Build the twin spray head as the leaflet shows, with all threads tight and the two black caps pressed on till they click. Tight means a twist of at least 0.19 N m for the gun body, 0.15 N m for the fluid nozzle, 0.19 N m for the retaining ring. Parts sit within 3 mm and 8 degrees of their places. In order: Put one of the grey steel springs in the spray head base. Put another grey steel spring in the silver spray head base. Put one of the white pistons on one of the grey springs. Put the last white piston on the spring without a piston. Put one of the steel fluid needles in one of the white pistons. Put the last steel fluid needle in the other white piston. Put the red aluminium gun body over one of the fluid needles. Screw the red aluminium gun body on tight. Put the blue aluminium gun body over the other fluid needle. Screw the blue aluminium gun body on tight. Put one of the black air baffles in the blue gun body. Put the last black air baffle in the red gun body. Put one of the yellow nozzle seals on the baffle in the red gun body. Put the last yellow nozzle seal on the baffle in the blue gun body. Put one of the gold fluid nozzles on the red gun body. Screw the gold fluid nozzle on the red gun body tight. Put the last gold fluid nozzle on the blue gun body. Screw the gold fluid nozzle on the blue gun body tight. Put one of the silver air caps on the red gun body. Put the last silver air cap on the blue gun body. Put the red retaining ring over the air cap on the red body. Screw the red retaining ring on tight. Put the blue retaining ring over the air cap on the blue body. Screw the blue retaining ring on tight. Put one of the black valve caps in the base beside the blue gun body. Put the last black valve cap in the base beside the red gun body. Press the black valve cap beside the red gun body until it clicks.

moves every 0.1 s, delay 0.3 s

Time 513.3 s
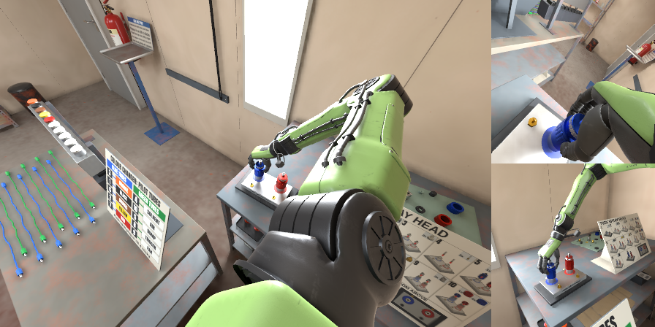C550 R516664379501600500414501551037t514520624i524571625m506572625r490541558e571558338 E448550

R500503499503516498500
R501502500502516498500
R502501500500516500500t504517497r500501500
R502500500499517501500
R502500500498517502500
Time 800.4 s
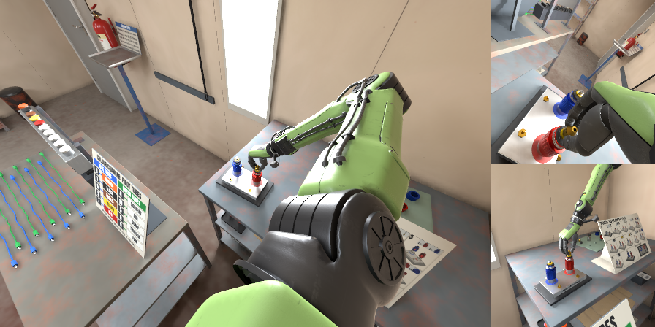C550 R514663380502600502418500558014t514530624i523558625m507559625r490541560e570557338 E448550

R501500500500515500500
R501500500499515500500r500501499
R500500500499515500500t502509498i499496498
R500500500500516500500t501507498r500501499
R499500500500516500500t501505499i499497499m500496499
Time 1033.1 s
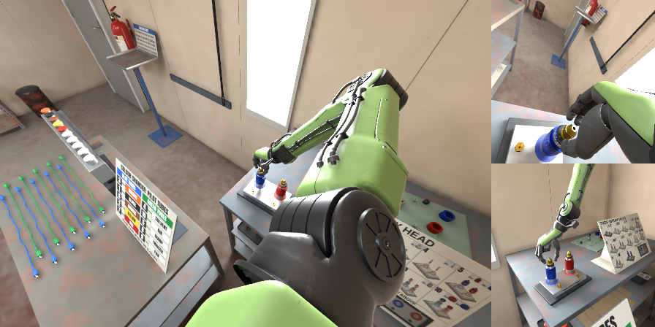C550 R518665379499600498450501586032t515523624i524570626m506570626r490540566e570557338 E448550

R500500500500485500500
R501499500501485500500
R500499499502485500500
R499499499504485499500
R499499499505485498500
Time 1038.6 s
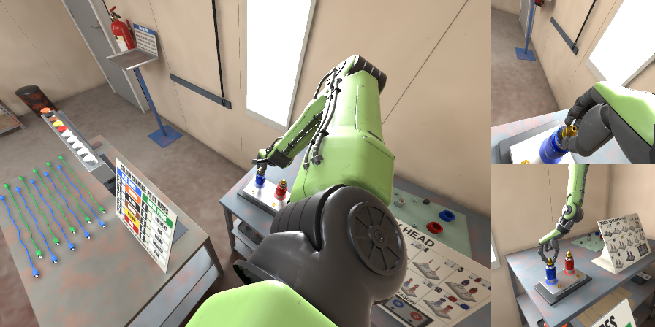C550 R518665379487599497491502600019t515528625i524561625m506562626r490542556e558552345 E448550

Rr500499505
R500500499501497498500
R499500499501491494500r500500502
R498500500502486492500
R498500500502484491500
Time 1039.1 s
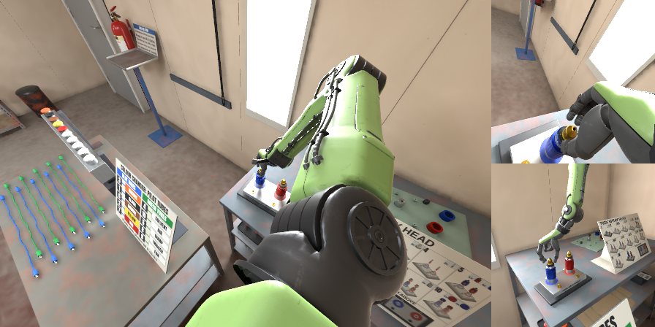C550 R518665379488599497491502600032t514523624i524570625m506570626r490540564e558552345 E448550

R499500500501485493500
R499500500499485496500
R501499500499485500500
R501499500500484504500
R501500499501484505500
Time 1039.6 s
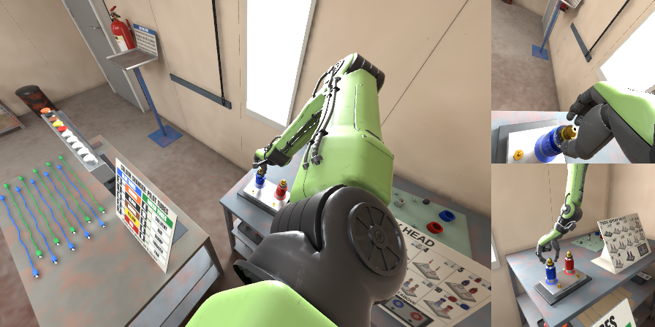C550 R518665379501600498470502595032t514523624i524570625m506570626r490540566e557551345 E448550

R500501498502484502500
R499501499502485499500
R498501500502485498500
R499500501501485498500
R500500500500485500500
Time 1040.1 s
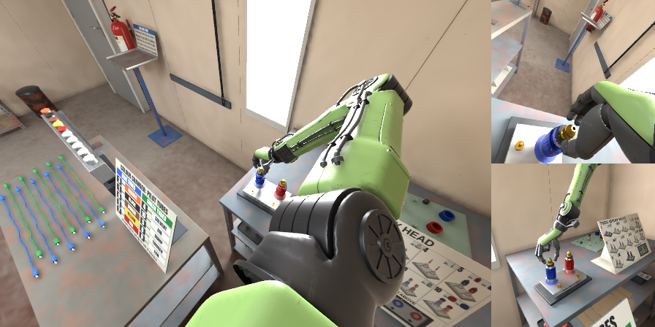C550 R518665379499600498444501583032t514523624i524570625m506570626r490540566e570558337 E448550

R501500499500485501500
R500499499502485500500
R499499499504484499500
R499499499505484498500
R499500498505485498500
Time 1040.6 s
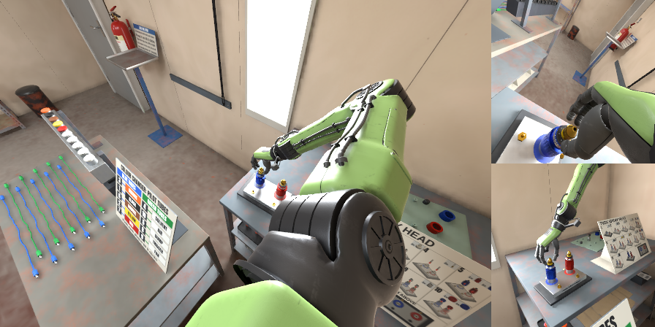C550 R518666379501600500426501567032t514523624i524570625m506570626r490540566e573560336 E448550

R500500498506485498500
R500500498505488498500
hold
hold
hold
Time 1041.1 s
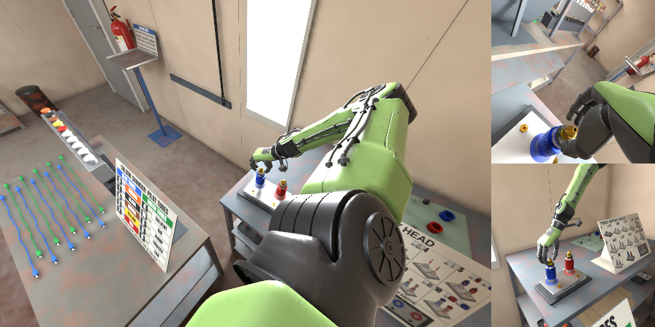C550 R518665378502600509409498541032t514523624i524570625m506570626r490540566e574561335 E448550

Rt501506500i500495500m500494500
hold
Rt500505500i500495500m500494500
Rt500505500i500494500m500494500
Rt500504500i500495500m500494500
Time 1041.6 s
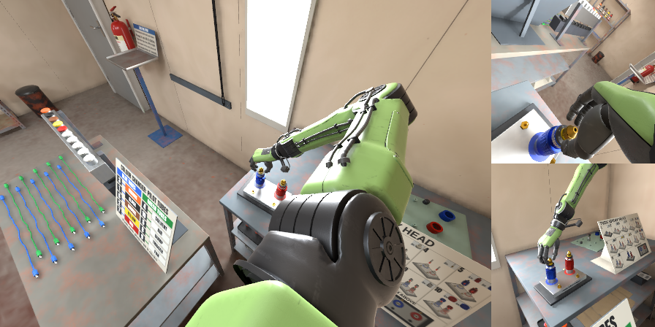C550 R518665378503599511407499536030t515524625i524569625m506569626r490540566e574561335 E448550

Rt500499500i500494500m500494500
Rt500499500i499494500m500499500
Ri499494500m500499499
Rt500504499i499499499m500497498
Rt500509498i499498499m500495498r500500499
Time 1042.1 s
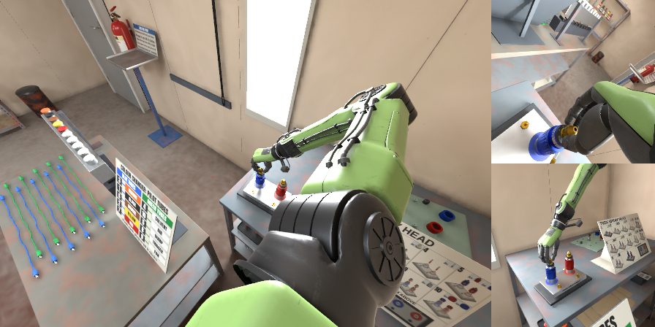C550 R518665378503599511407499536016t515529625i524561626m506561626r490540566e574561335 E448550

R501500500499503501500t501510497i499498498m500494498r500500497
R501500501496509502500t501509498i500496499
R500500502495514502500r500500497
R500500502494515502500t500507499r500500497
R501500501495515501500
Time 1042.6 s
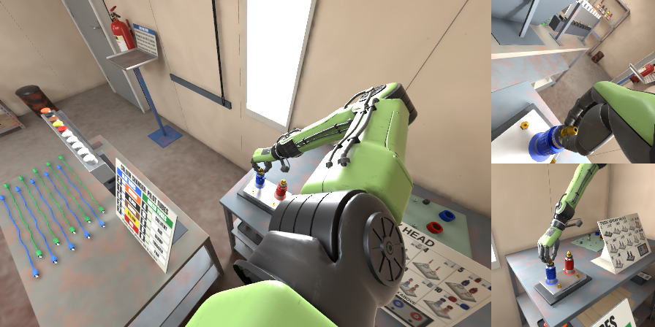C550 R518665378502599510407498538014t515530624i523558626m506559626r490540565e574561335 E448550

R501501501495515501500t500508498r500500497
R500501501497516501500
R500501501499516500500t500509498r500501498
R501500500500516499500t500510497i499496498r500501498
R501500500500515500500t501511497m500494498
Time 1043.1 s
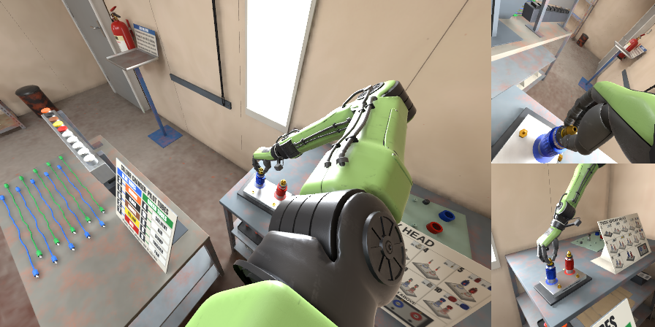C550 R518666379501600502419500558013t515530625i524558626m506559626r490540560e573560336 E448550

R501500500499515502500r500501498
R501500500498515503500t500509498
R502499499498516501500t500508498i499497499m499495498r499501499
R501499500498516497500m499494498
R499500500499516495500t500508498i498495499
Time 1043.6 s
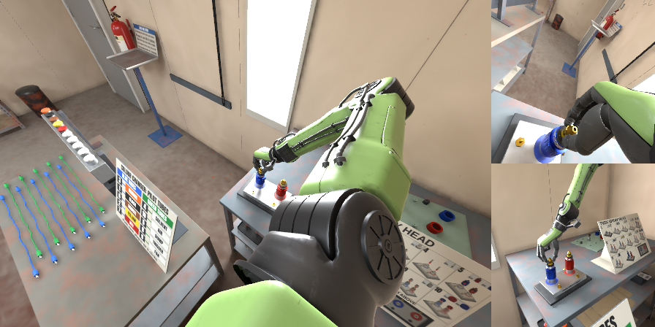C550 R518666379500600499438501578013t515530624i524557625m506559626r490542557e572559337 E448550

R499501500501515497500t499509497i498494498m500493497
R500501499501515501500t499508497
R502500499500515505500t499507498i500497499m500495498
R503500499499515508500r500500501
R503500499498515509500t500509498m500494498
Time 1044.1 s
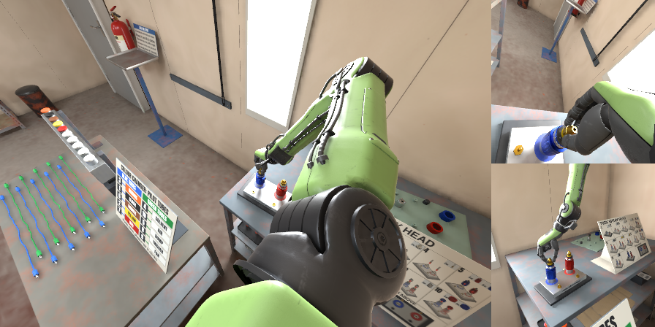C550 R519665379502600497465503594013t516530624i524558626m506559626r489543556e560552344 E448550

R502500499499512507500i499495499
R501500499499506504500t500510497i498495498m500493497r500500499
Rt500505499i499497499m500496499
R501500499500500500500t500499500i500501500m499500500r500500501
R501500499t500498500i501502500m500502500r500500501
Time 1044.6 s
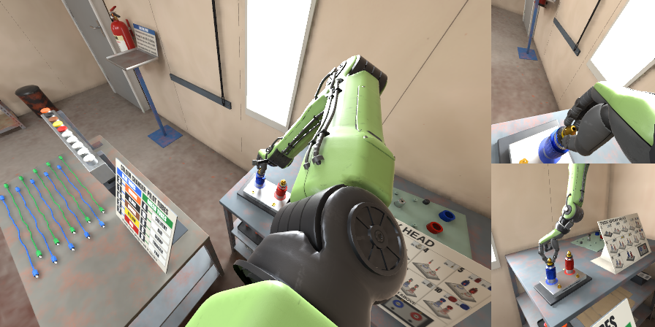C550 R518665379489599497490502599013t515530624i525558626m507560626r489543557e558552344 E448550

Rt500497500i500503500m500503500
Rt500496500i500503500m500504500
Rt500493500i500510500m500509500r500499502
Rt500496500i499510499m500508499r500499505
R499500500i499507499r501498506
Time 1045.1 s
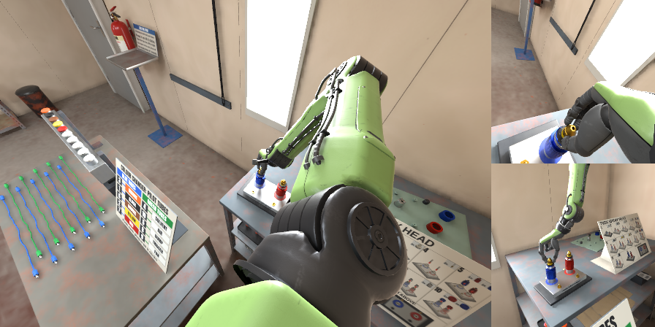C550 R519665379488599497492502600018t515528624i525561626m506562626r489543557e558552344 E448550

Ri499502500r501499505
Rt500501500r500499504
R499500500500497498500
R499500500501491495500r500500502
R499500500502486492500
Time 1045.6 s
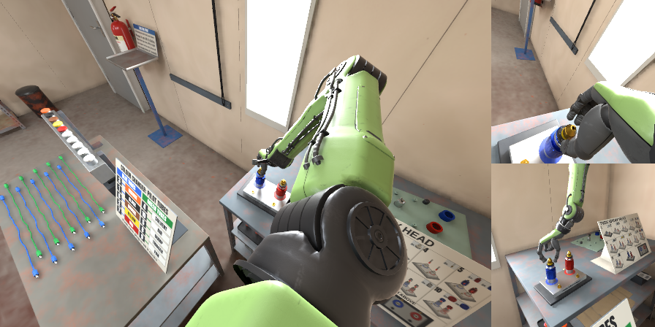C550 R518665379488599497491502600033t515523624i524571625m506571625r490541563e558552345 E448550

R498500500502484491500
R498500500501484493500
R498500499499484496500
R500499499499485500500
R501499500500485504500
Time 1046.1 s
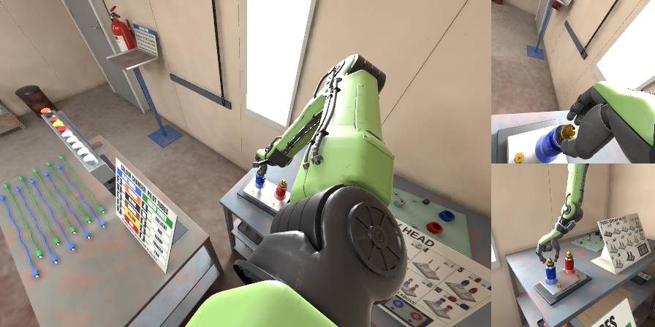C550 R518666379498600498475502597032t515523624i523571626m506571625r490540566e557551345 E448550

R501500500502485505500
R500501499502484502500
R499501499502484499500
R498501500501485498500
R499501501501485499500
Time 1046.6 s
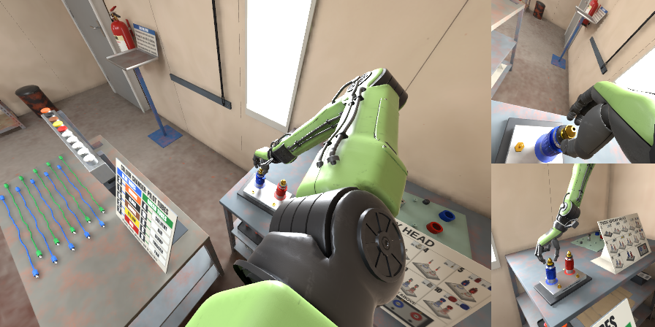C550 R518665379499600497452502588032t515524624i523571626m506571625r490540566e570557338 E448550

R500500500500485500500
R501500499501485500500
R500499499502485500500
R499499499503485499500
R498499499505484498500
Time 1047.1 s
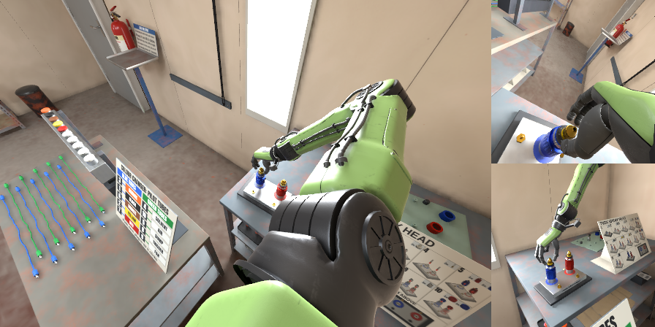C550 R518666379501600500427501569032t515524624i523570626m506571625r490540566e573560336 E448550

R499500498506484498500
R500500498506485498500
R500500499504488498500
R500500499502494499500
hold
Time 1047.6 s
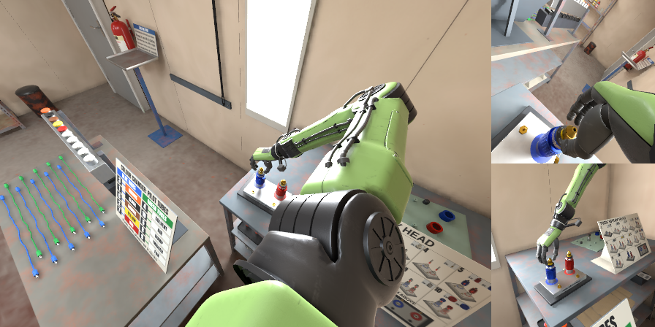C550 R518665379502600507411499546032t515524624i523571626m506571625r490540566e574561335 E448550

hold
hold
Rt500505500i500494500m500495500
hold
Rt500505500i500494500m500495500
Rt500504500i500494500m500495500
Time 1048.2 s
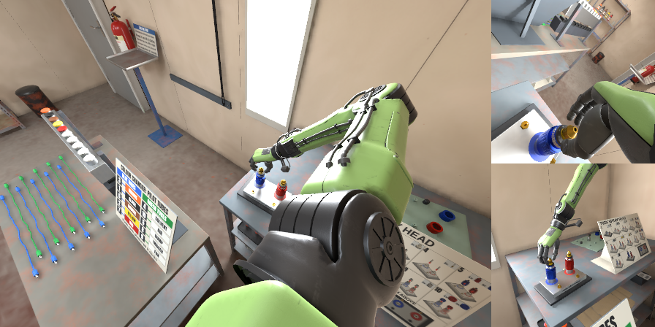C550 R518665378503599511407498536032t515524624i523570626m506571625r490540566e574561335 E448550

Rt500504500i500494500m500495500
Rt500501500i500494500m500495500
Rt500499500i500494500m500495500
Rt500503499i500498499m500499499
Rt500508498i499497498m500498498r500500499
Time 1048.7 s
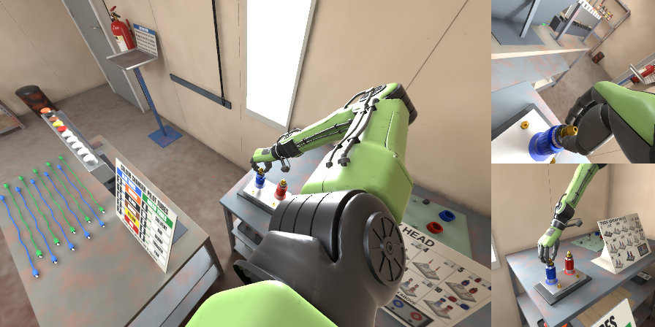C550 R518665378503599511407498536018t515529625i524562626m506564625r490540566e574561335 E448550

Rt501513497i499496498m500497498r500500497
hold
Rt501510497r500500497
R499499501499503500500i499494498m499495498r500500497
R499500501496509501500
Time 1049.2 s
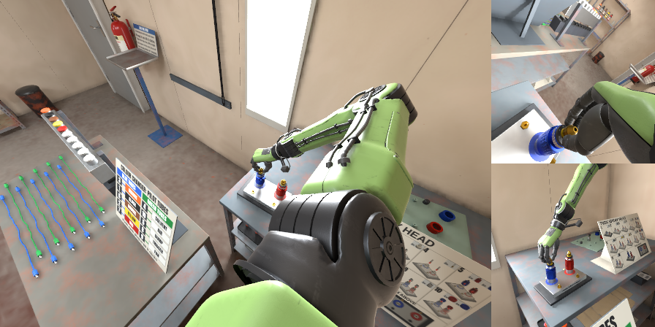C550 R518665378503599511407498536014t515530624i524559625m507561625r490540566e574561335 E448550

R499500501495514502500r500500497
R500500502495516502500
R500500501495515502500m500497499r500501497
R500500501495515502500
R500500501497515501500
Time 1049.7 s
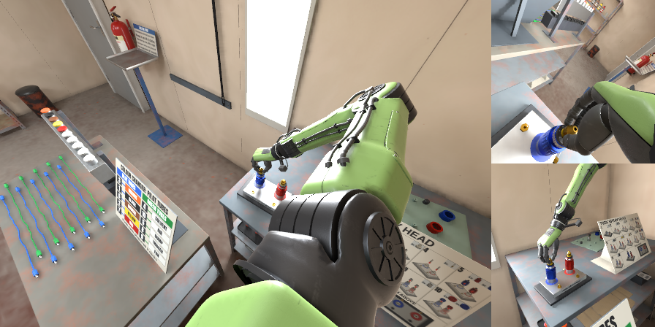C550 R518665378502600506411499546013t515531624i524558625m506560625r490541560e574561335 E448550

R500500501499516500500r500501498
R500500500500516499500
R500500500500515500500
R500500501499515502500
R501500501498516503500
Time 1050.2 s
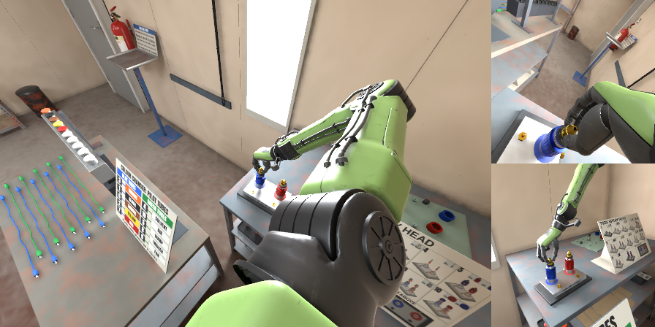C550 R518666379500600500428501569013t515531624i524558625m506560625r490542557e573560336 E448550

R501499501498516501500
R500499501498515496500
R498500501499515495500
R498500500501515497500
R500500500501516502500
